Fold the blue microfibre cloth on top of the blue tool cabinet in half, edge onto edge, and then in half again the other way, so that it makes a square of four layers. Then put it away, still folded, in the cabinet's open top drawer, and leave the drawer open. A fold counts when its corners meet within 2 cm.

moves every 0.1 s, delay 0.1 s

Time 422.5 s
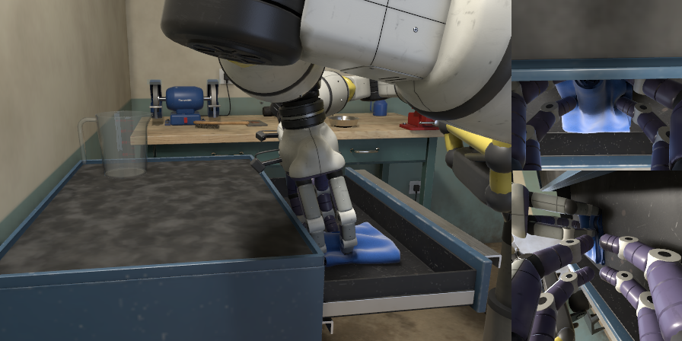C514 R535571521514546413493589546008t529484735i529517735m471517735r471483734e607524677 L535588470520598503487499599067t529547734i529454733m471455733r471545733e498484352

Lt500494499i500507499m500507499r500493499
Lt500494499i500507499m500507499r500494499
Lt500495500m500506500r500495500
Lt500496500i500505500m500505500r500495500
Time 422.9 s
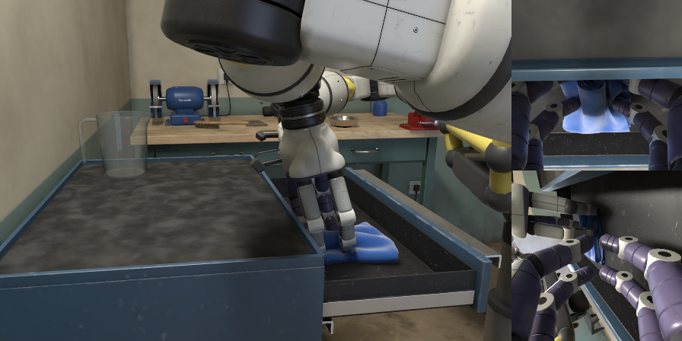C514 R535571521514546413493589546008t529484735i529517735m471517735r471483734e607524677 L535588470520598504487499599051t529539733i529462732m471462732r471538732e498484352

Lt500496500i500504500m500505500r500495500
Lt500496500i500505501m500505500r500495500
Li500503501r500497500
Li500501501m500501500r500499500
